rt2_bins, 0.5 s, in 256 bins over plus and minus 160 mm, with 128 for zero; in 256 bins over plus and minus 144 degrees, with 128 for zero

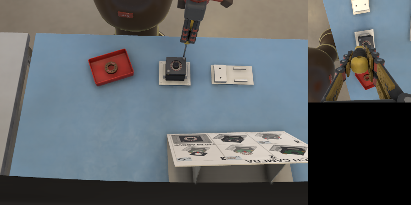R 392 250 242, 0 0 -100, 100 1 0, 30. Base. Camera 934 202 1029, -35 -3 -94, -13 99 1

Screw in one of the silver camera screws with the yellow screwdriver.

0 129 129 128 129 128 185 255 128 128 128
